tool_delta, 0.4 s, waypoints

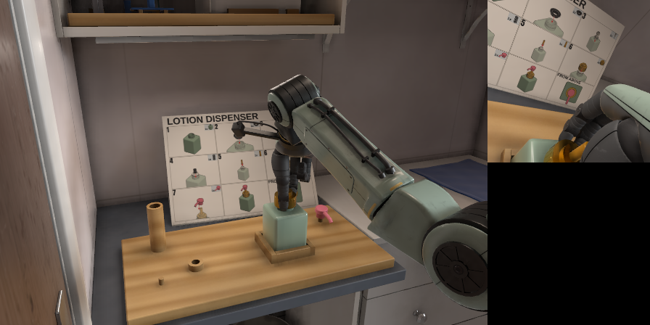R 88 345 748, -2 100 0, 23 0 97, 39, tips 19 26 148, 31 84 150, 7 84 150, -13 52 67. Base. Camera 497, 0 34 94, 100 1 0

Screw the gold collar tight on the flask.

R501500500499499551486t502512498i499494499m501495498r500500500 B500500500
